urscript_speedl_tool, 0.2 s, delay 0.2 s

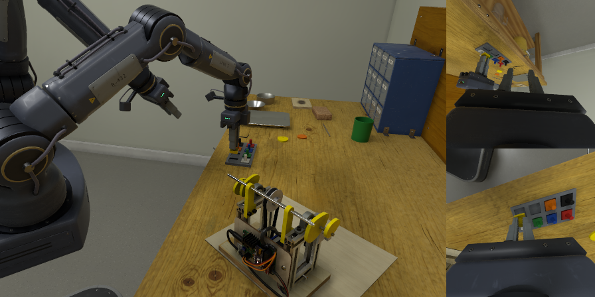R 40 423 889, 0 100 0, 41 0 91, 9. L -150 324 906, 47 77 44, -69 0 73, 32. Camera 1308, 1 44 90, 100 -1 0

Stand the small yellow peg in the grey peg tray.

speedl(in_tool([0.009, -0.009, 0.050, -0.44, -0.29, -0.03]), a=5) # right
rq_move(254) # right
speedl(in_tool([0.000, 0.000, 0.000, 0.00, 0.00, 0.00]), a=5) # left
rq_move(182) # left
